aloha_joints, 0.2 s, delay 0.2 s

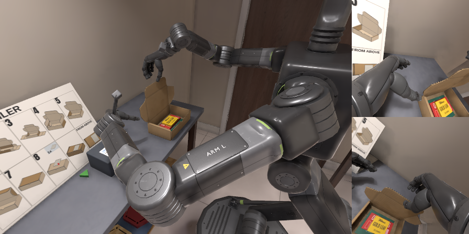R joints 80 17 -61 93 39 -94 57, 574 -28 1047, 10 1 -99, 99 5 10, 36, tips 15 21 124, 21 72 125, 4 72 125, -13 73 122, -27 75 109. L joints 60 47 -65 81 108 -29 29, 600 138 927, -3 -87 -50, -100 0 5, 96, tips 15 7 124, 21 -104 125, 4 -104 125, -12 -105 122, -28 -103 103. Torso joints 286. Base. Camera 97 631 1364, 40 -74 -55, -88 -48 1
[1.050, 0.814, -1.142, 1.411, 1.890, -0.504, 0.501, 1.00, 0.015, 0.007, 0.124, 0.021, -0.104, 0.125, 0.004, -0.104, 0.125, -0.012, -0.105, 0.122, -0.028, -0.103, 0.103, 1.404, 0.302, -1.072, 1.621, 0.689, -1.637, 0.991, 0.37, 0.015, 0.021, 0.124, 0.021, 0.072, 0.125, 0.004, 0.072, 0.125, -0.013, 0.073, 0.122, -0.027, 0.075, 0.109, 0.286, 0.000, 0.000, 0.000]

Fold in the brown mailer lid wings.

[1.050, 0.814, -1.143, 1.411, 1.890, -0.504, 0.501, 0.57, 0.015, -0.016, 0.124, 0.021, -0.084, 0.126, 0.004, -0.083, 0.125, -0.012, -0.085, 0.122, -0.028, -0.090, 0.109, 1.360, 0.315, -1.090, 1.646, 0.656, -1.613, 1.010, 0.37, 0.015, 0.022, 0.124, 0.021, 0.072, 0.125, 0.004, 0.072, 0.125, -0.013, 0.073, 0.122, -0.028, 0.075, 0.109, 0.286, 0.000, 0.000, 0.000]
